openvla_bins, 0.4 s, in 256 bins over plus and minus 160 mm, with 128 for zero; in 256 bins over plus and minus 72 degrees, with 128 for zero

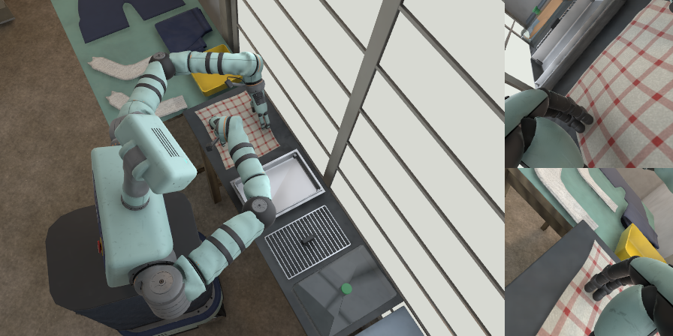R -116 -112 1492, 1 43 90, -44 -81 39, 64, tips 13 1 105, 18 77 105, 4 78 105. L 23 -172 1520, 1 43 90, -45 -80 39, 64, tips 13 -1 104, 18 -77 106, 4 -78 105. Base. Camera 1308, -1 -43 -90

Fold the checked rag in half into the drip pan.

128 129 131 128 128 128 202 128 128 128 128 128 128 128 128 128 128 129 131 128 128 128 202 128 128 128 128 128 128 128 128 128 128 128 128
